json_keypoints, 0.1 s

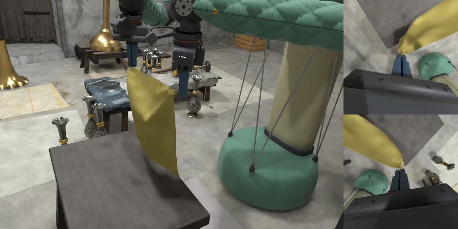R 796 -5 781, 0 0 -100, 79 -62 0, 2. L 765 270 782, 0 0 -100, -63 -78 0, 2. Camera 1108 816 1055, -44 -77 -47, -88 48 5
{"right": {"points": [795.9, -5.0, 900.8, 787.6, 2.0, 780.8, 804.7, -11.5, 780.8]}, "left": {"points": [765.2, 270.2, 901.6, 758.4, 261.6, 781.6, 772.2, 278.7, 781.6]}}

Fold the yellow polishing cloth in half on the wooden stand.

{"right": {"points": [795.6, -5.1, 901.0, 787.8, 1.3, 781.0, 803.5, -11.1, 781.0]}, "left": {"points": [765.1, 270.2, 901.6, 759.0, 262.3, 781.6, 771.5, 277.9, 781.6]}}
